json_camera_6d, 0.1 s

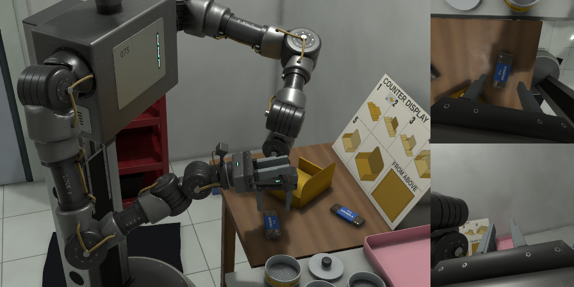R 162 50 1364, 98 -18 -12, -2 49 -87, 30. L 161 172 1607, -1 82 57, -100 2 -4, 66. Camera 1142, 1 -82 -57
{"right": {"position": [0.162, 0.050, 1.364], "rotation": [-0.216, -0.855, -0.472, -0.017, 0.487, -0.873], "gripper": 0.030}, "left": {"position": [0.161, 0.172, 1.607], "rotation": [0.046, 0.572, -0.819, -0.999, 0.018, -0.043], "gripper": 0.066}}

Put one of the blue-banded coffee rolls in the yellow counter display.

{"right": {"position": [0.162, 0.050, 1.363], "rotation": [-0.216, -0.854, -0.473, -0.017, 0.487, -0.873], "gripper": 0.030}, "left": {"position": [0.160, 0.174, 1.607], "rotation": [0.045, 0.573, -0.818, -0.999, 0.019, -0.042], "gripper": 0.066}}
